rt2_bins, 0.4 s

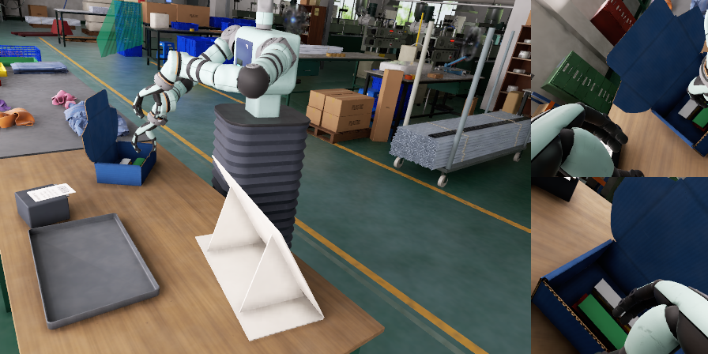R 456 35 911, -13 4 -99, 94 -32 -13, 44, tips 13 11 104, 18 68 105, 4 68 105. L 461 192 1092, 0 0 -100, -93 38 0, 32, tips 12 -17 104, 18 -61 105, 4 -62 105. Base. Camera 613 1489 1462, -38 -83 -40, -92 38 10

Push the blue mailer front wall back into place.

0 118 157 128 128 130 138 116 128 128 128 128 128 128 128 128 128 128 128 128 128 128 128 154 128 128 128 128 128 128 128 128 128 135 117 118
